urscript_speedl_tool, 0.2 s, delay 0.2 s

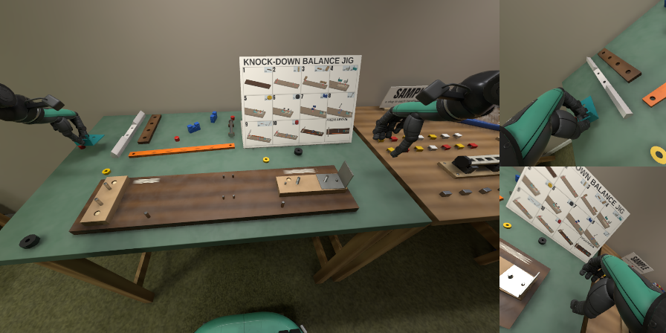R 352 281 359, 0 100 0, -8 0 100, 52, tips 15 13 124, 21 80 125, 4 80 125, -12 81 122, -28 83 110. L -543 366 469, -1 100 1, 10 1 -99, 0, tips 15 -40 124, 24 -52 126, 7 -53 125, -10 -42 57, -22 -42 51. Base. Head -5 38. Camera 435, 1 72 70, 100 -1 0

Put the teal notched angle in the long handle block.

speedl(in_tool([0.000, 0.000, 0.000, 0.00, 0.00, 0.00]), a=5) # right
rq_move(116) # right
set_thumb([0.000, 0.000, 0.000]) # right
set_index([0.000, 0.000, 0.000]) # right
set_middle([0.000, 0.000, 0.000]) # right
set_ring([0.000, 0.000, 0.000]) # right
set_little([0.000, 0.000, 0.000]) # right
speedl(in_tool([0.167, 0.067, -0.052, -0.03, -0.03, 0.52]), a=5) # left
rq_move(255) # left
set_thumb([0.000, 0.000, 0.000]) # left
set_index([0.000, 0.000, 0.000]) # left
set_middle([0.000, 0.000, 0.000]) # left
set_ring([0.000, 0.000, 0.000]) # left
set_little([0.000, 0.000, 0.000]) # left
set_base([0.000, 0.000, 0.00])
set_head([0.00, 0.00])
